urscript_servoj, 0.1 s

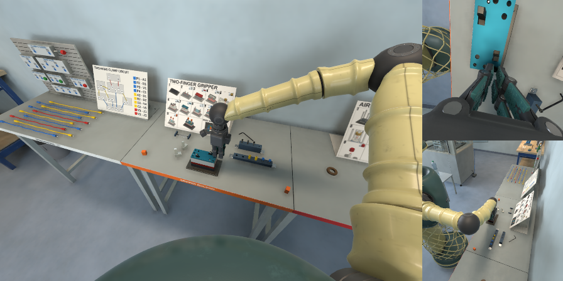R joints 111 36 56 117 96 64 13, 639 -99 99, 0 -1 -100, 87 -49 0, 9. Torso joints 705. Base. Head -6 45. Camera 131 -9 706, 70 -7 -71, -11 -99 0
servoj([1.9372, 0.6284, 0.9711, 2.0392, 1.6812, 1.1148, 0.2327])
rq_move(236)
set_torso([0.705])
set_base([0.000, 0.000, 0.0000])
set_head([-0.1055, 0.7901])

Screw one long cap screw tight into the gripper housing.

servoj([1.9369, 0.6294, 0.9707, 2.0387, 1.6813, 1.1143, 0.2312])
rq_move(203)
set_base([0.000, 0.000, 0.0001])
